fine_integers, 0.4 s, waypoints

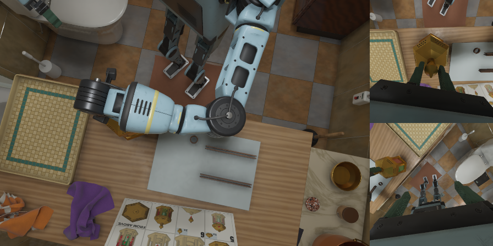R 414 -123 429, 0 0 -100, 0 -100 0, 110. L 484 146 243, 0 0 -100, -29 96 0, 35. Base. Camera 431 386 1028, -9 -8 -99, -68 73 0
41390,-12278,42885,-31413,-1,-17,11000,48352,14610,24264,-4665,31051,-29,3525,0,0,0

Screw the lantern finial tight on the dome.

41410,-12261,42873,-31413,-2,-16,11000,48376,14582,24256,-16806,26572,32,3525,-5,11,1
